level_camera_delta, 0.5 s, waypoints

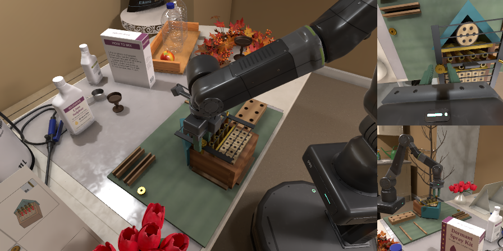R 27 513 417, 0 100 0, 59 0 81, 34. Camera 671, -2 73 69, 100 2 0

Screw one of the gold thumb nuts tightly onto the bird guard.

R501500500500372500500
